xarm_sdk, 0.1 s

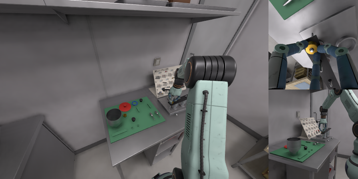R 370 -378 133, 0 0 -100, 42 -91 0, 21, tips 0 -21 146, 8 14 143, -9 16 145. Base. Camera 50 166 665, 70 -39 -60, -49 -87 0
arm.set_servo_cartesian([369.5, -378.1, 132.8, 179.9, -0.2, 24.9])
arm.set_gripper_position(127)
arm.move_thumb(0.0, -21.3, 146.1)
arm.move_index(7.9, 14.3, 143.0)
arm.move_middle(-9.3, 15.7, 144.8)
base.move(0.0, 0.0, 0.0)

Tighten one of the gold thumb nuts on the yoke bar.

arm.set_servo_cartesian([366.0, -375.9, 133.5, 180.0, 0.0, 24.6])
arm.set_gripper_position(52)
arm.move_thumb(0.0, -22.3, 146.1)
arm.move_index(7.9, 15.3, 143.0)
arm.move_middle(-10.3, 16.7, 144.8)
base.move(-0.1, -0.1, 0.0)
